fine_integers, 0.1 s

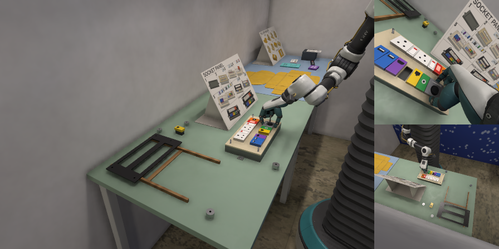R 291 -431 52, 2 0 -100, 28 -96 1, 24, tips 13 19 124, 14 73 125, 7 45 63, -10 43 56, -22 41 51. Base. Camera 1183 75 599, -55 -68 -48, -76 65 -4
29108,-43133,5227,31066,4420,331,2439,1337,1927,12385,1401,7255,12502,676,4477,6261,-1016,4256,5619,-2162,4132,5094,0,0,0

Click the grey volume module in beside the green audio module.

29044,-43115,4620,31103,4415,300,894,1637,4855,11515,1865,4326,11607,674,4478,6252,-1031,4284,5610,-2103,4089,5172,-7,15,0
